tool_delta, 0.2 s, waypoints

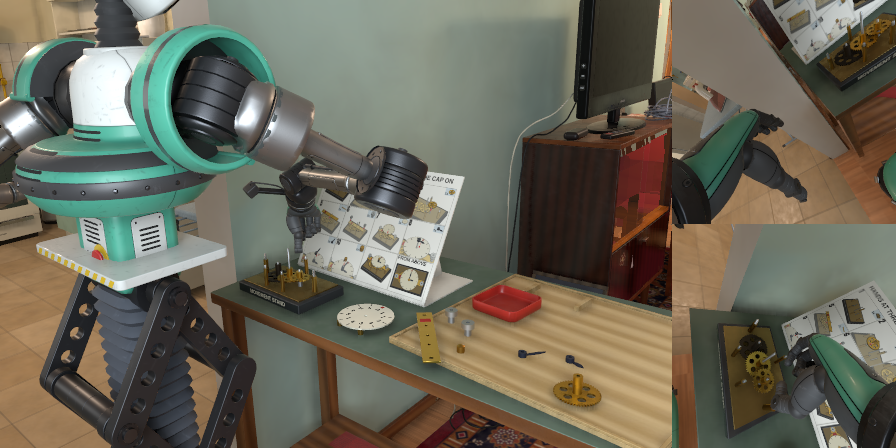R -107 453 1296, 1 100 0, -6 0 100, 14, tips 17 26 106, 17 68 108, 6 43 74, -10 40 66, -21 39 60. L -455 449 1378, 0 100 0, -68 0 -73, 96, tips 15 12 123, 21 -106 124, 4 -106 125, -13 -107 122, -28 -104 102. Base. Camera 1390, -1 29 96, 100 5 0

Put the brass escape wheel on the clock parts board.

R501502523499500499499t500500500i500500500m500500500l500500500 L500500500 B500500500
